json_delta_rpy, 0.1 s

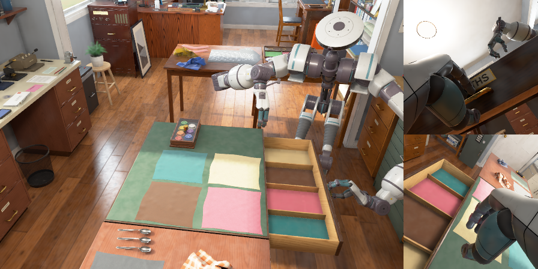R 642 -248 984, -1 0 -100, 94 34 0, 34, tips 21 31 153, 30 85 154, 6 85 154. L 709 166 709, 30 -91 -27, -8 26 -96, 34, tips 21 -31 153, 30 -85 154, 5 -86 154. Base. Camera 2082 96 1849, -75 -37 -55, -44 90 0

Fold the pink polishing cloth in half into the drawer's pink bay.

{"left": {"position": {"x": -3.1, "y": 8.5, "z": -0.2}}}
